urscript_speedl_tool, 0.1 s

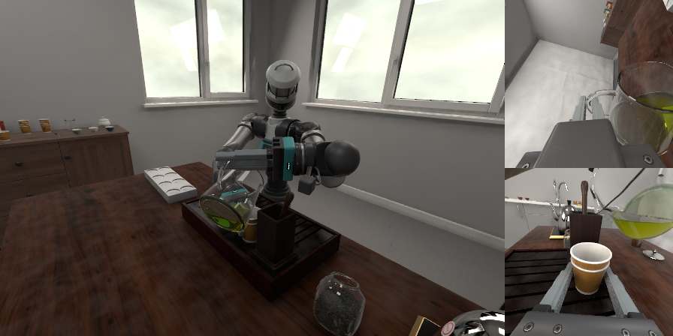R 5 351 522, 43 24 -87, -90 0 -44, 54. L -56 143 440, -100 5 4, 6 94 34, 10. Camera 438, 1 34 94, 100 -2 0

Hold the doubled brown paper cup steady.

speedl(in_tool([0.000, 0.000, 0.000, 0.00, 0.00, 0.00]), a=5) # right
rq_move(91) # right
speedl(in_tool([-0.013, 0.014, -0.003, 0.00, 0.00, 0.00]), a=5) # left
rq_move(255) # left
